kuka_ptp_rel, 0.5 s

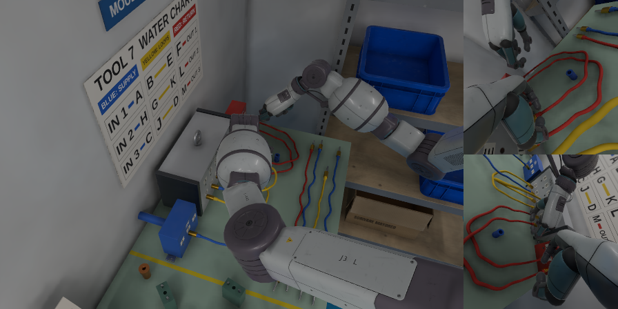R joints 10 31 17 101 47 -74 -66, 605 -530 107, 30 -34 -89, 67 74 -5, 12, tips 24 35 133, 26 81 135, 9 54 93. L joints 70 -6 -90 59 63 -43 -21, 658 -363 43, 25 8 -96, -8 99 7, 7, tips 24 -38 133, 27 -77 135, 9 -54 93. Torso joints 570. Base. Camera 340 441 961, 28 -62 -73, -92 -40 0

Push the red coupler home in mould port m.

R: GRIP(12.2)
L: PTP_REL {A1 0.00, A2 -0.03, A3 0.04, A4 -0.16, A5 0.11, A6 0.03, A7 -0.19}
L: GRIP(0.0)
L: SET_thumb({thumb_x 0.1, thumb_y -4.0, thumb_z 0.1})
L: SET_index({index_x 0.0, index_y 5.7, index_z 0.0})
